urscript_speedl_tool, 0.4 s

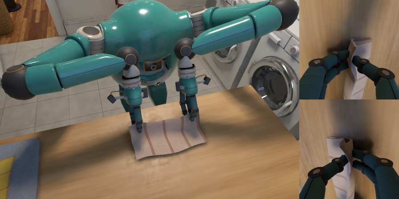R -36 600 376, 13 86 -50, -21 52 83, 3, tips 0 -9 147, 12 11 146, -12 12 146. L 148 602 425, 14 86 -49, 22 -51 -83, 2, tips 0 13 146, 12 -6 146, -12 -6 145. Camera 647, 0 77 64, 100 0 0

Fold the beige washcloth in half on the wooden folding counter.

speedl(in_tool([0.000, 0.008, 0.004, 0.04, 0.00, 0.00]), a=5) # right
rq_move(171) # right
set_thumb([0.000, -0.054, 0.004]) # right
set_index([0.000, 0.041, 0.002]) # right
set_middle([0.000, 0.036, 0.004]) # right
speedl(in_tool([0.000, -0.008, 0.003, -0.04, -0.01, 0.00]), a=5) # left
rq_move(170) # left
set_thumb([0.000, 0.042, 0.007]) # left
set_index([0.000, -0.046, 0.004]) # left
set_middle([0.000, -0.045, 0.004]) # left
